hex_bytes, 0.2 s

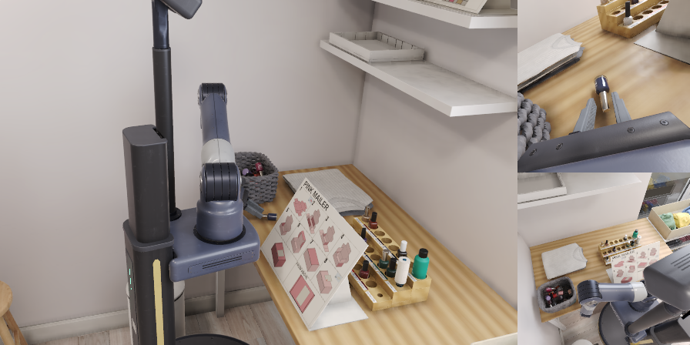R 49 1003 1718, 84 53 -8, -9 0 -100, 31. Base. Camera 1034, 2 44 90, 100 -4 0

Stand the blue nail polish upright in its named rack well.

7EC80183E800800800B27800800800
